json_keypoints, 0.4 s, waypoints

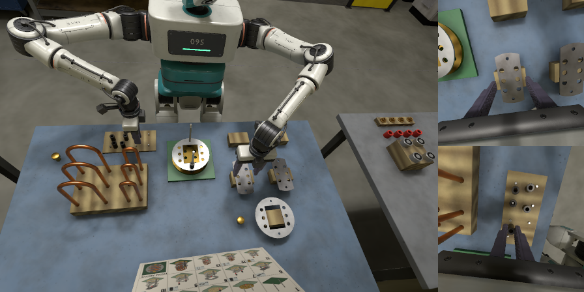R 356 -230 61, 0 0 -100, -100 -3 0, 18. L 530 185 81, 1 -1 -100, -4 100 -1, 73. Base. Camera 898 -77 872, -52 18 -84, 11 98 15
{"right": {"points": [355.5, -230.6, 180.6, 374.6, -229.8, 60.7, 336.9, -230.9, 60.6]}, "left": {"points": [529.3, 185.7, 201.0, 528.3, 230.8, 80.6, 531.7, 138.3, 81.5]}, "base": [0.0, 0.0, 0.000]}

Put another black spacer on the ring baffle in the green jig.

{"right": {"points": [363.7, -136.6, 295.1, 378.1, -136.1, 175.1, 349.3, -136.9, 175.1]}, "left": {"points": [529.2, 185.8, 201.1, 528.3, 230.9, 80.6, 531.7, 138.4, 81.5]}}
